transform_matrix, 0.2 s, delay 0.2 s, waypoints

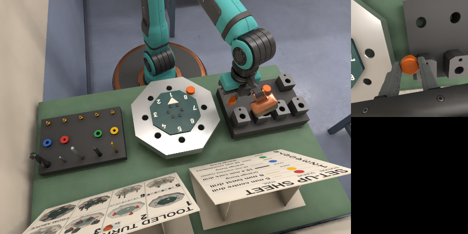R 493 253 130, 0 0 -100, -27 96 1, 30. Camera 905 34 777, -47 4 -88, 3 100 3
matrix: -0.962 -0.275 -0.004 0.493 -0.275 0.962 0.005 0.253 0.003 0.006 -1.000 0.130; gripper: 0.030

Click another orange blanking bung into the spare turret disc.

matrix: -0.668 -0.744 0.001 0.561 -0.744 0.668 0.000 0.160 0.000 -0.001 -1.000 0.128; gripper: 0.000
